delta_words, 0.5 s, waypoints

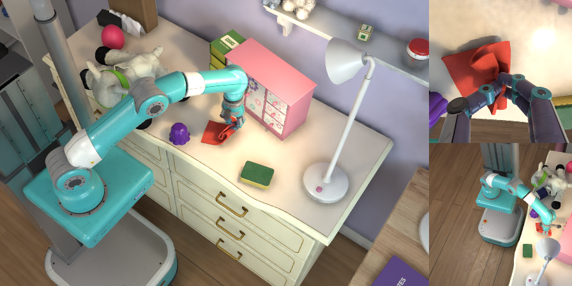R 52 1193 875, 1 100 3, 88 0 -48, 0, tips 0 -4 119, 10 3 120, -10 4 121. Camera 2062, -1 83 56, 100 1 0

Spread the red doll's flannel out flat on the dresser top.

R right 38 down 42 near 21 tipaway 3 tipright 2t500516489i500487493m500486492
